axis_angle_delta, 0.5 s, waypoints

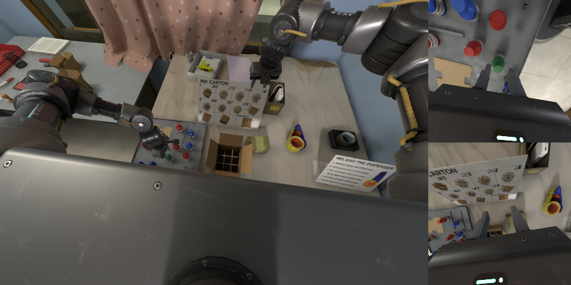R 644 -121 390, 26 0 -97, 11 -99 3, 46. L 343 304 137, 0 0 -100, -100 1 0, 36. Base. Camera 110 10 874, 41 6 -91, 14 -99 0

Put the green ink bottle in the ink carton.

right position: 0.0 -0.1 0.0
left position: 0.0 1.0 -0.3; rotation: 0.23 -0.96 0.18 0.1
base: 0.0 0.0 0.0
